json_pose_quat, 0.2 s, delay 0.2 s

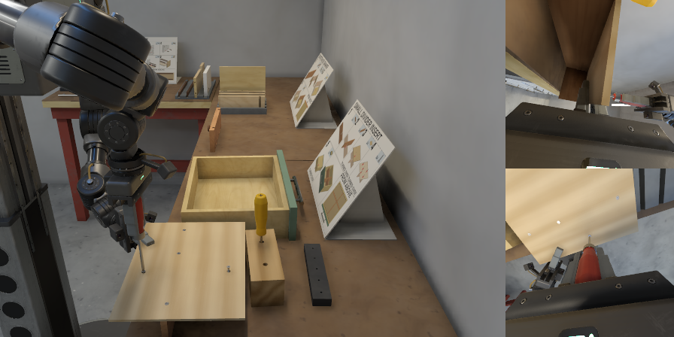R 315 -275 1007, 0 -1 -100, -9 -100 1, 27. L 302 -171 887, 68 -73 0, 0 0 100, 5. Base. Camera 560 -995 1469, -1 91 -42, 100 2 0
{"right": {"position": [0.315, -0.275, 1.007], "rotation": [0.006, 0.999, -0.045, 0.002], "gripper": 0.027}, "left": {"position": [0.302, -0.171, 0.887], "rotation": [0.658, 0.658, 0.259, 0.258], "gripper": 0.005}, "base": [0.000, 0.000, 0.000]}

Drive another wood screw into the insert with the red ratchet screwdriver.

{"right": {"position": [0.316, -0.278, 1.000], "rotation": [0.003, 0.891, 0.454, 0.002], "gripper": 0.000}, "left": {"position": [0.303, -0.172, 0.886], "rotation": [0.658, 0.659, 0.258, 0.258], "gripper": 0.000}}
